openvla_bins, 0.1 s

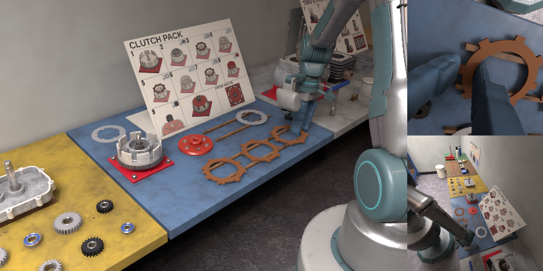R 285 -18 1126, -10 89 45, -75 23 -61, 21. Base. Camera 584, 1 -85 -52

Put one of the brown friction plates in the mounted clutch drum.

127 124 125 128 128 128 35 128 128 128
